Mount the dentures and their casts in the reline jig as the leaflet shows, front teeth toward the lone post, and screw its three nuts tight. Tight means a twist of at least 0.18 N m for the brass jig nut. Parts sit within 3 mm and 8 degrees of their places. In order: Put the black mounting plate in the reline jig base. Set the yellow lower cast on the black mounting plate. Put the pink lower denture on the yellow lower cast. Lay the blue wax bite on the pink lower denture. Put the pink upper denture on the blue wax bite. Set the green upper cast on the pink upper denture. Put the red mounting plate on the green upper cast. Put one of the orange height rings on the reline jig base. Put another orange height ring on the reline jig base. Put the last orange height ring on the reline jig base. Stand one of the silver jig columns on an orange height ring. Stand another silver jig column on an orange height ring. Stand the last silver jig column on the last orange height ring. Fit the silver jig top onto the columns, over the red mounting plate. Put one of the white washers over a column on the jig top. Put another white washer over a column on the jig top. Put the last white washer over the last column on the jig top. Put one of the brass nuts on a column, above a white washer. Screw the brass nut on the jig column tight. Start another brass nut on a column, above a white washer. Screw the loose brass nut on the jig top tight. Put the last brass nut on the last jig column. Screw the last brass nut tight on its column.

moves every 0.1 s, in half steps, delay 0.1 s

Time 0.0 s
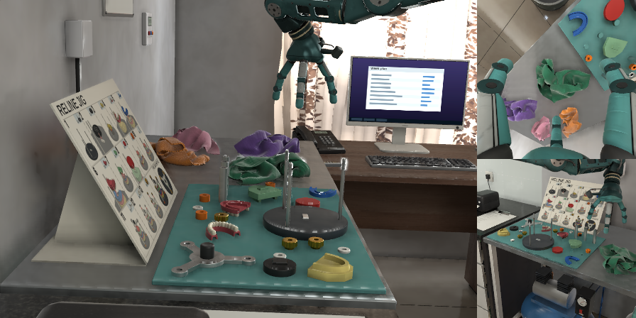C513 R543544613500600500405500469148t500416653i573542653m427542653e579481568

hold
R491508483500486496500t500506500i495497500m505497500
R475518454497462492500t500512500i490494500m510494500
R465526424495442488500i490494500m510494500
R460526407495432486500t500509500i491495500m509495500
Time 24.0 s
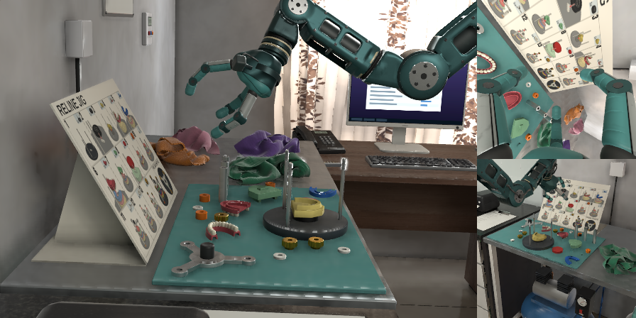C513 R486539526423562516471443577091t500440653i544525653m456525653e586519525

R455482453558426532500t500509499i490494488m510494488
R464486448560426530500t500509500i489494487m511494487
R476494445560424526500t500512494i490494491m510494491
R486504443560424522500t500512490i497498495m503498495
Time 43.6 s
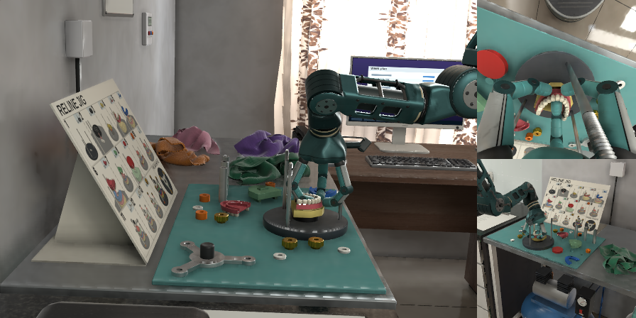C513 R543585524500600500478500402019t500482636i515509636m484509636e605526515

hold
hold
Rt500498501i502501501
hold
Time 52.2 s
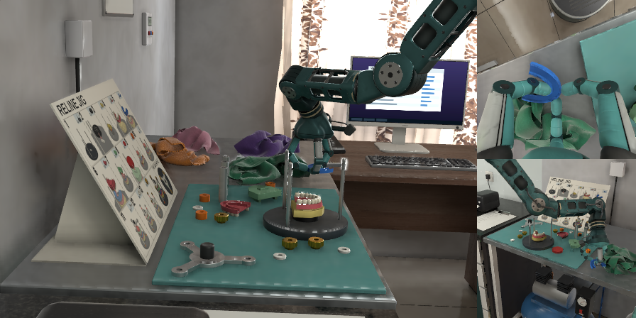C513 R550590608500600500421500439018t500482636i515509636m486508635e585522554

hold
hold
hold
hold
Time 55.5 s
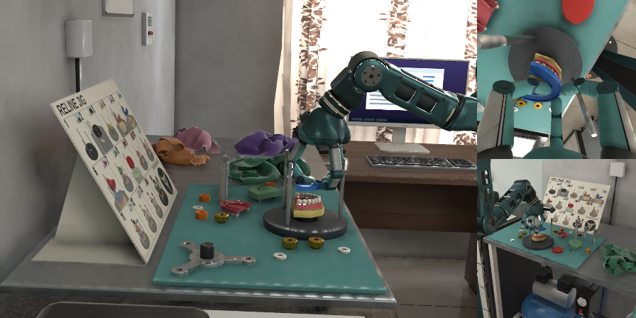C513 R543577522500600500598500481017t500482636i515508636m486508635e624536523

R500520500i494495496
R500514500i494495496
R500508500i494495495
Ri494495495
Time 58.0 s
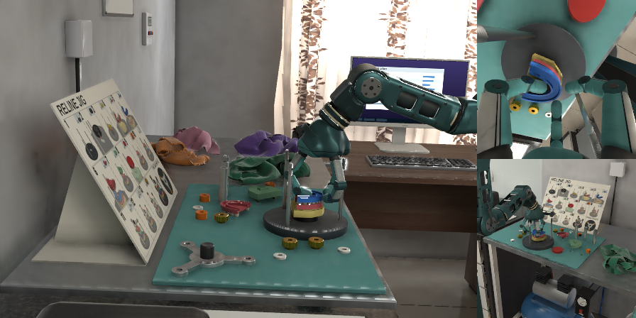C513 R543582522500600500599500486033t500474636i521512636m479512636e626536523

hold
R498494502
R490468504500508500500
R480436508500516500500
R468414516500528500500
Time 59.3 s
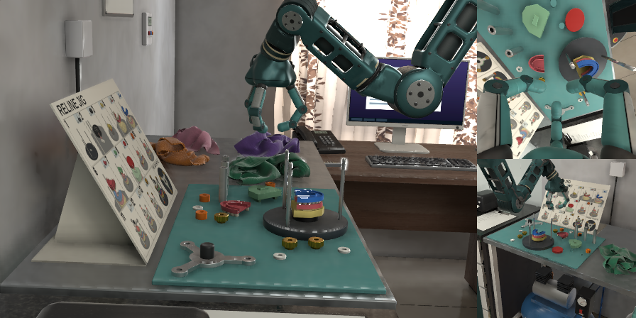C513 R514550537500600500548500412035t500473636i522513636m478513636e580526522

R419480541502582500500
R442512531502574502500
R470540518502562502500
R490534506502536502500
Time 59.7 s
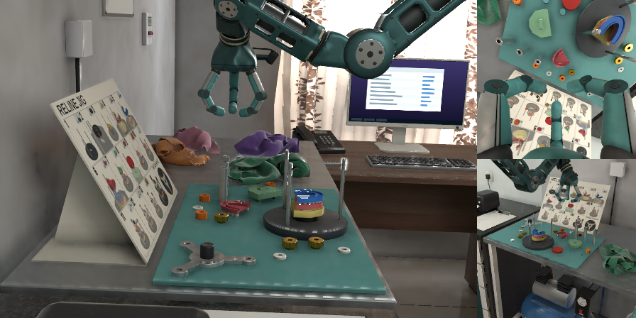C513 R498546545500600500490500400035t500473636i522513636m478513636e559509525

R498512500
R502502498500502502500
hold
hold
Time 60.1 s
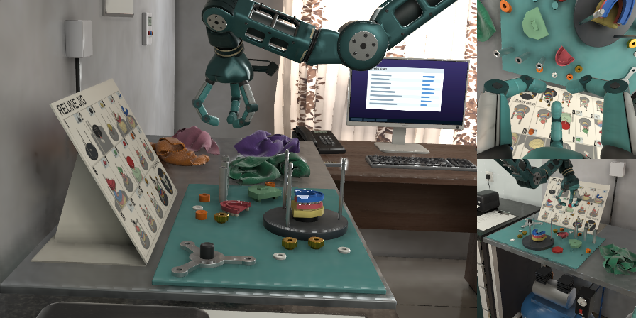C513 R496551546499600501474501403035t500473636i522513636m478513636e557507526

R498502500
R498510500e500508500
R500524500e500524500
R502540500e500538500
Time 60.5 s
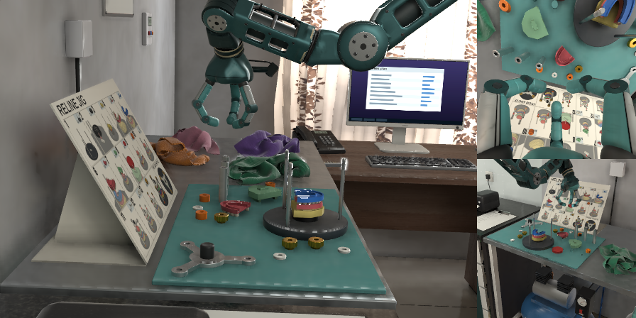C513 R496552546499600501474500403035t500473636i522513636m478513636e557508526

R500550500e502544500
R500550500e502544500
R500544500e500542500
R500538500e500540500
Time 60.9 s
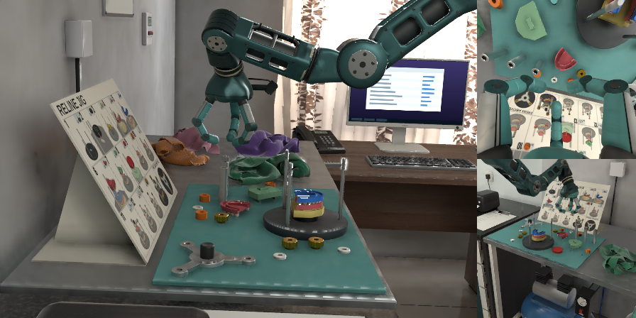C513 R497562546499600501474500403035t500473636i522513636m478513636e557516526

R500536500e498538500
R500532500e498538500
R500522500e498534500
hold
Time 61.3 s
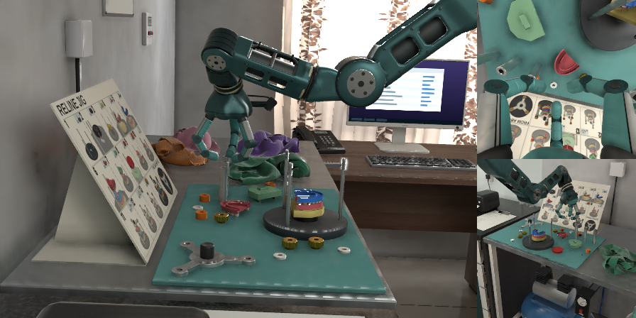C513 R497570546499600501474500403035t500473636i522513636m478513636e557525526

hold
hold
hold
hold
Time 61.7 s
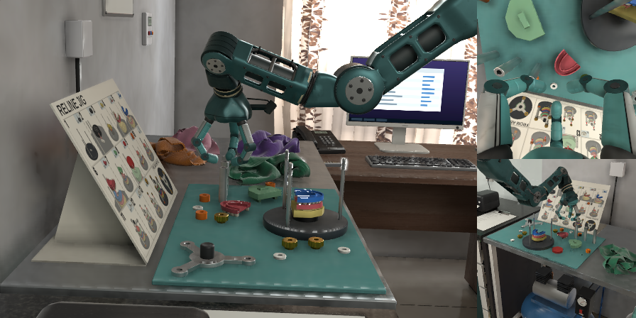C513 R496571546499600501474500403035t500473636i522513636m478513636e557527526

R500528498500502498500
R500554498500504498500
R500560498498504498500
R500550498498504500500
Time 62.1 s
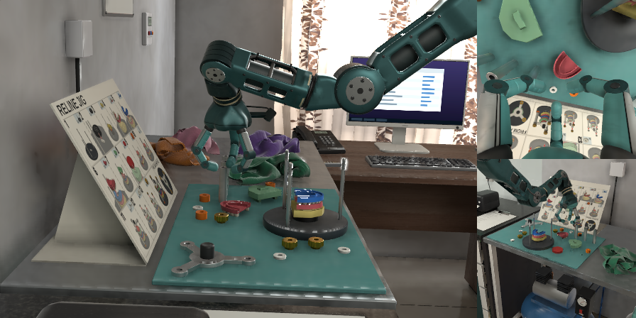C513 R497577546500600501473501404035t500473636i522513636m478513636e557527526

R500530500
hold
R500500500
hold
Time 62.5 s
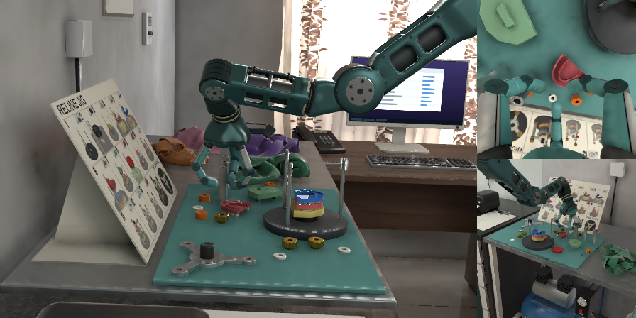C513 R497583545500600500471500404035t500473636i522513636m478513636e557527526

R500504500
R498522502
R498540502500498500500
R500546502
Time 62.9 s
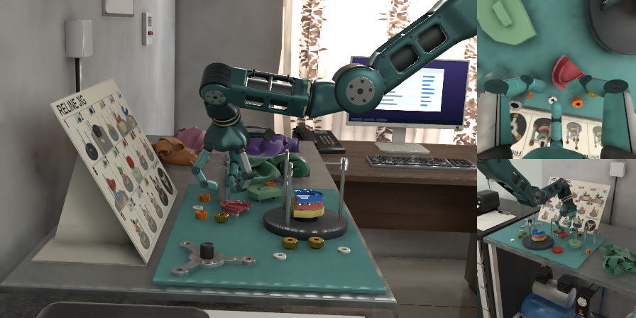C513 R496587546500600500471500404035t500473636i522513636m478513636e557527526

R500540500
R500524500
hold
hold
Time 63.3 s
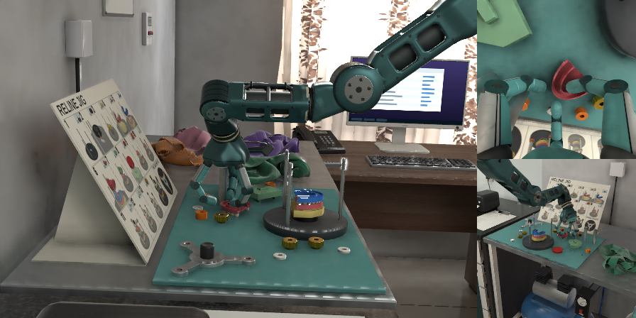C513 R496594546500600500472500404035t500473636i522513636m478513636e557527526

hold
hold
R502500502
hold
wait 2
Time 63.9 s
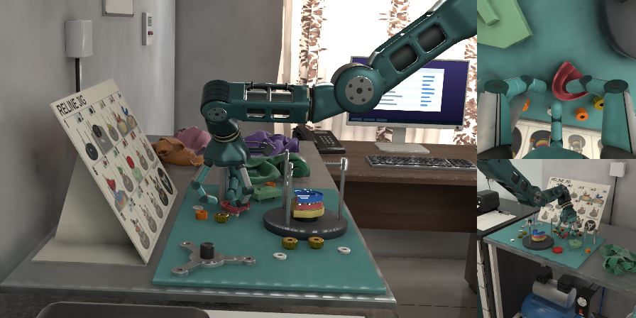C513 R497594546500600500472500404035t500473636i522513636m478513636e557527526

Rt500507500i495497500m504497500
Rt500513500i490494500m509495500
Rt500513500i490494500m510494500
Rt500499499i499499499m501500499
Rt500500499i497498498m503498498
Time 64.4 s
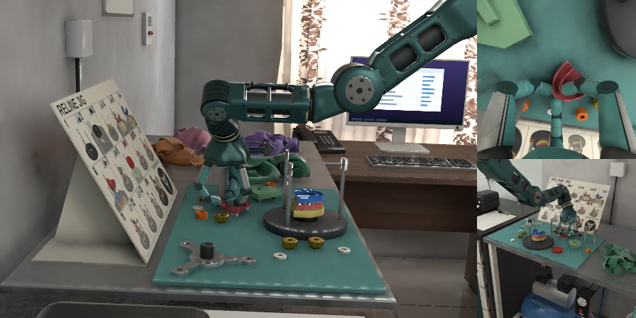C513 R497594546500600500472500404016t500485637i515508637m485508636e557527526

Rt500502497i495497495m504498496
Ri493496496m506496497
Rt500504498m506497497
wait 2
R498474500500518500500
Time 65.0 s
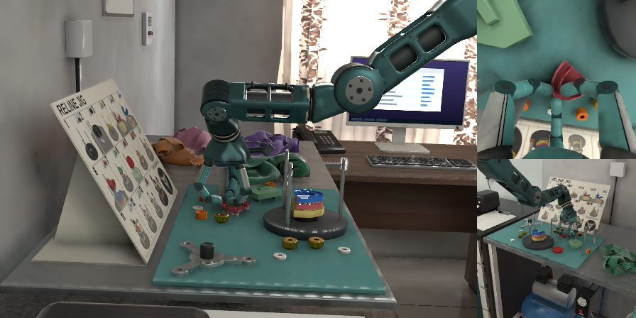C513 R497593546500600500472500404016t500484636i514508635m486508635e557527526

R496442500500532502500
R488414496498518510500i493496496
R480404488494498518500i493496495
R460418477486506534500
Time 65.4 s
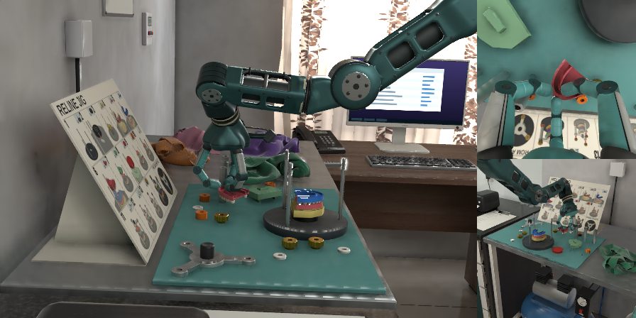C513 R495583546497600499459498409015t500484635i515508636m487508635e556526526

R442444467479528548500
R436470469473554552500m505498497
R438484477467574550500m505498497
R448490485463584544500m505498497
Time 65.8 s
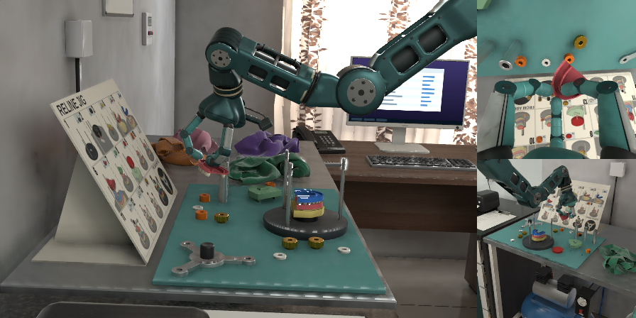C513 R483569539464593491447472420015t500484635i515508636m487508635e558528527

R460490493460586537500m505498497
R476492498458588529500m505498497
R488494502456590521500
R502500504456590511500
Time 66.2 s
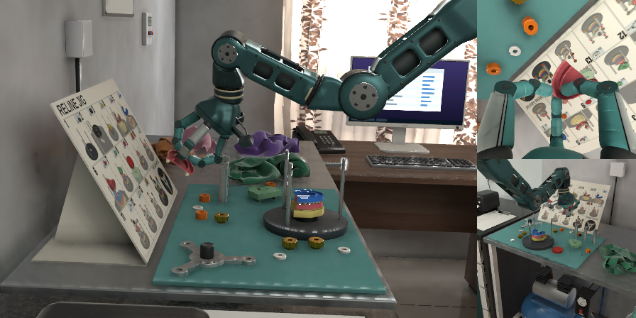C513 R474567537436577500425438477015t500485635i515508636m487508635e560530528

R514504504454590503500
R526510498454590497500t500502499m505499497
R538514492454590489500m505499497
R550516481452588479500m505499497
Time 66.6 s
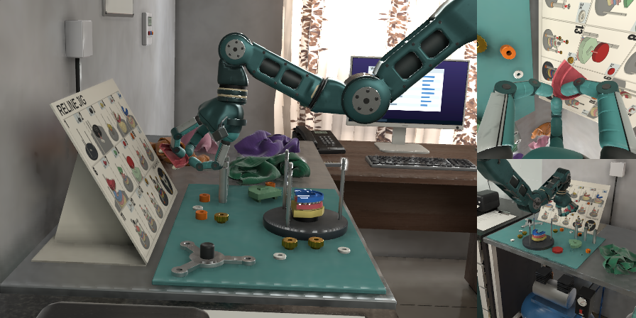C513 R476568538439577518436439547015t500485635i515508636m487508635e562532529

R560516473452584471500m505499497
R570514463452582463500m505499497
R575508453453576459500m505499497
R571498451459564459500m505499497
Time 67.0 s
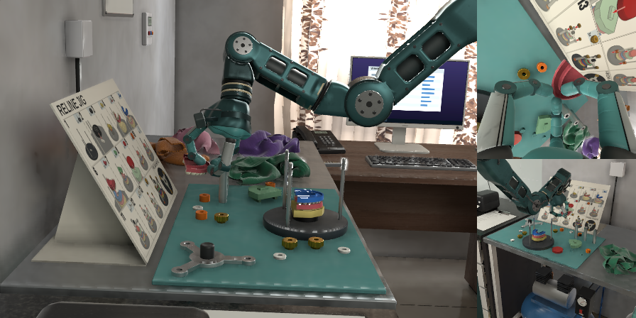C513 R489571532470594517475474593015t500485635i515508636m487508635e564534530

R559494457468548462500m505499497
R534496474480528476500m505499497
Ri492495494m505500498
Rt500501500i493496495m504500499
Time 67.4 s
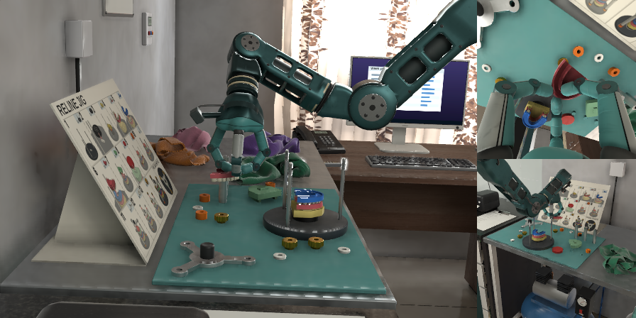C513 R502571523498600500507500600015t500485635i515508636m487508635e566535531

Rt500500501i494497495m503501499
Rm503501499
Ri493496495m503501499
R500494500t500501499m503501499
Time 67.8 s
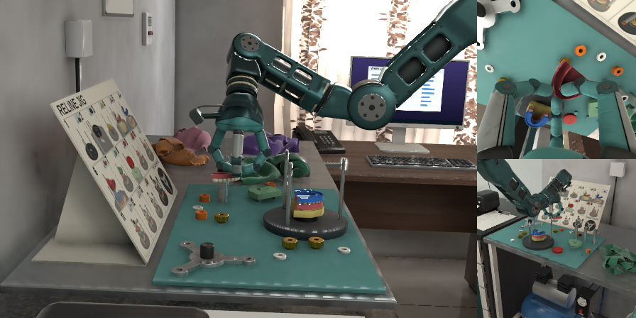C513 R502571523499600499508501600015t500484636i515508636m487508635e566535531

R500482500m503501499e500484500
R500468500m503501499e500466500
R500454500m503501499e500456500
R502448500m503501498e498456500
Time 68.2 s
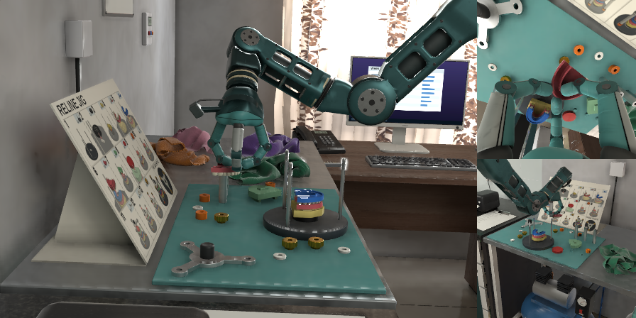C513 R502567523499600500508501600015t500484636i514508636m487508635e566532531

R502450500m503501498e498456500
R500456500m503501498e500456500
R500460500m503501499e500456500
R500464500m503501499e502458500
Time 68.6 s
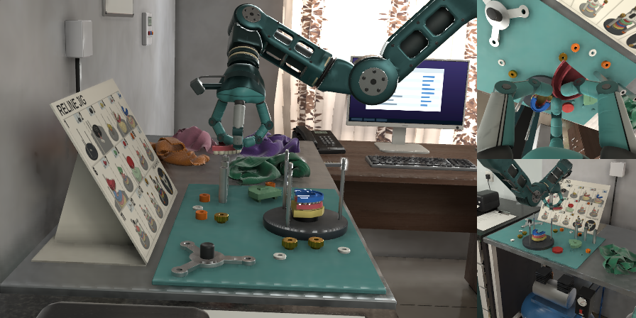C513 R502556523499600500508501600015t500484636i514508636m486508635e565522531

R500474500m503501499e502464500
Rm503501499
Rm503501499
Rm503501499
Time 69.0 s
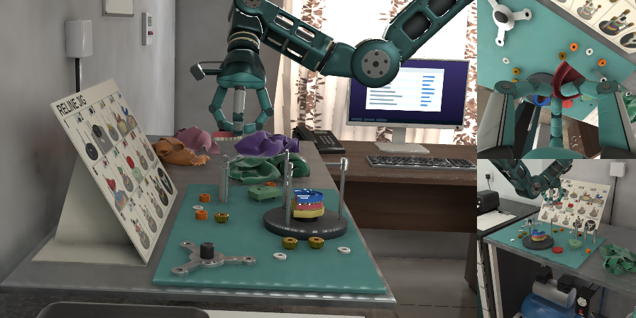C513 R502551523499600500508501600015t500484636i514508636m486508635e566515531

Rm503501499
Rm503501499
Rm503501499 B498500500
Rm503501499 B489500500
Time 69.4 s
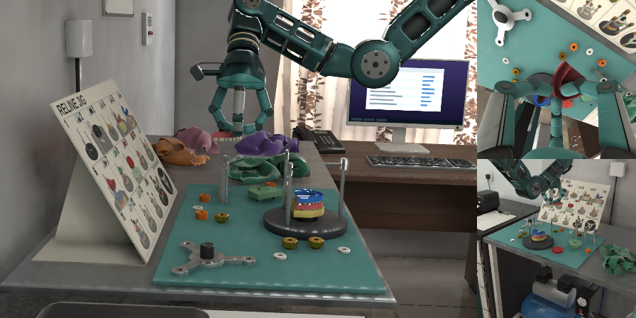C513 R502551523499600500508501600015t500484636i514508636m486508635e566515531

Rm503501499 B475500500
Rm503501499 B461500502
Rm503501499 B450500502
Rm503501499 B444500502
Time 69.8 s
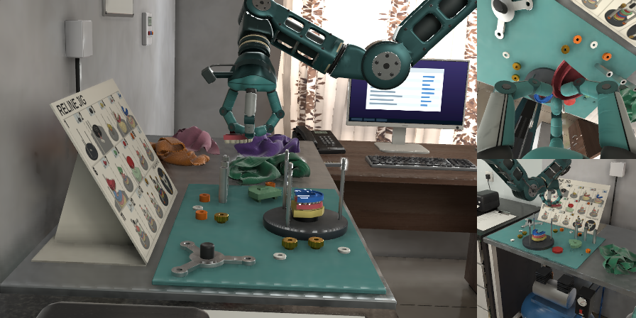C513 R510552523499600500508501600015t500484636i514508636m486508635e575515531

Rm503501499 B444500502
Rm503501499 B449500501
Rm503501499 B457500501
Rm503501499 B471500500
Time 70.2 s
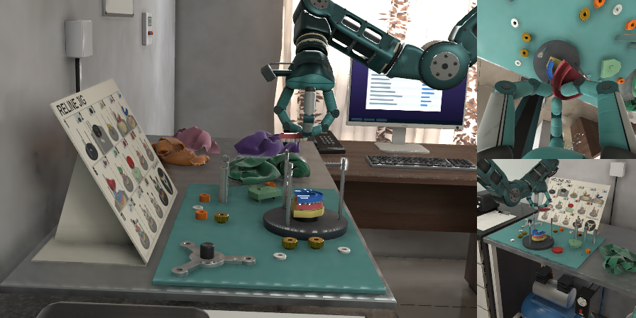C513 R537550522498600500508501600015t500484636i514508636m486508635e599515530

Rm503501499 B486500500
Rm503501499
Rm503501499
Rm503501499
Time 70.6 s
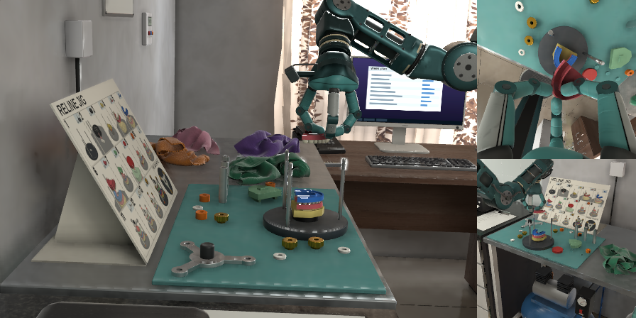C513 R544551521498600500508501600015t500484636i514508636m486508635e607515530

Rm503501499
Rm503501499
Rm503501499
Rm503501499
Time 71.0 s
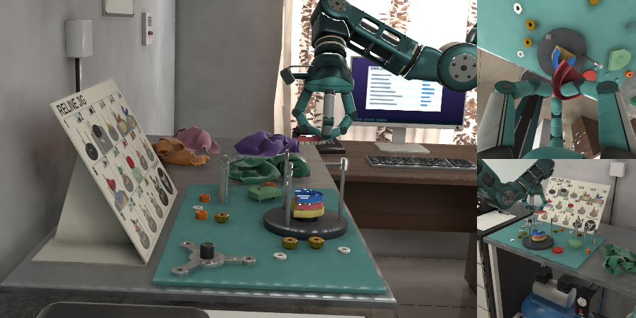C513 R543551521499600500508501600015t500484636i514508636m486508635e607515530

Rm503501499
Rm503501499
R500502500m503501499
R502518500500490500500m503501499
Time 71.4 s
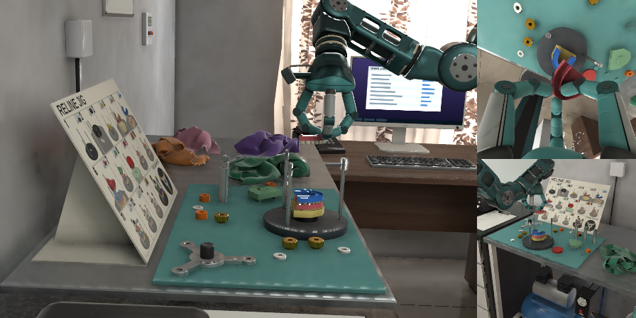C513 R543551521499600500508501600015t500484636i514508636m486508635e607515530

R500540500500478500500m503501499
R500560500502472500500m503501499
R498574500502470498500m503501499
R500570500500474498500m503501499
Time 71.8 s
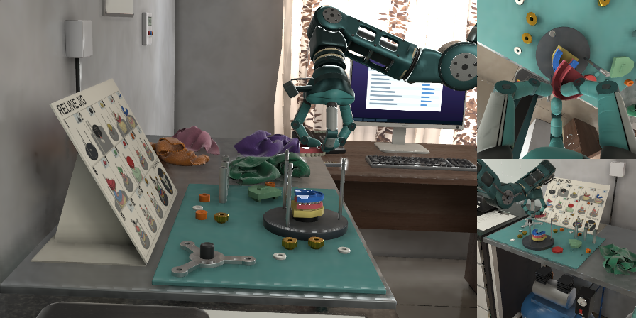C513 R543559521499600500495500600015t500484636i514508636m486508635e606515530

R502554500500482500500t500502498i493496494m504500498
R504532500t500503498i492495494m505500498
R504510500500498500500t500502498i493496495m504501498
R502500500t500501499i495497497m503501499
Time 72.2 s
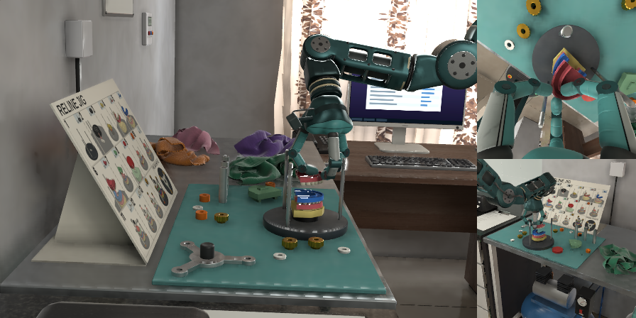C513 R543571521500600500481500598015t500484636i514508635m486508635e606514530

Rm503501499
Ri494496496m503501499
R496514500500508500500m503501499
R494532500500516500500m503501499
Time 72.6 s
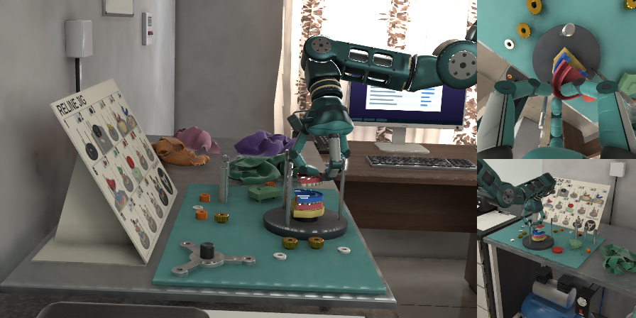C513 R544571521500600500481500598016t500484636i514508636m486508635e606514530

R498532500500514500500m503501499
R500522500i493496495m503501499
R500512500m503501499
Ri494496496m503501499
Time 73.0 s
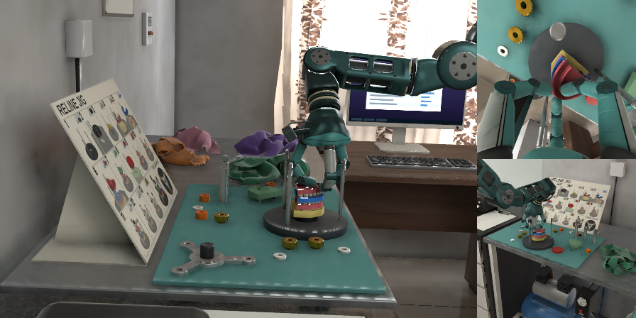C513 R543577521500600500489500599016t500484636i514508636m486508635e606515530

Rm503501498
Rm503501498
Ri495497497m503501499
Rt500501500i498499499m501500500
Rt500499500i501500500m500500501
Rm499501500
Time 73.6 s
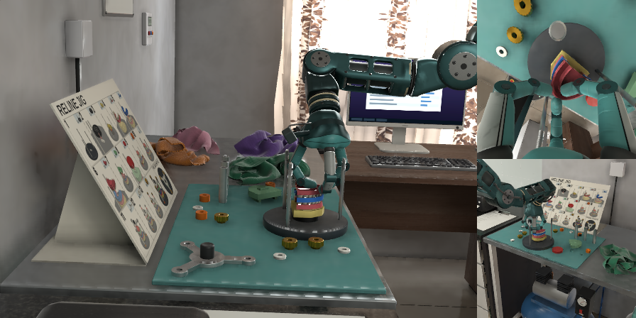C513 R543577521500600500489500599016t500484636i514508635m486508636e606515530

Rt500498500i502501500m498501500
Rt500497500i503502500m497502500
Rt500494500i506503500m494503500
Rt500492500i507504500m493504500
Ri505503501
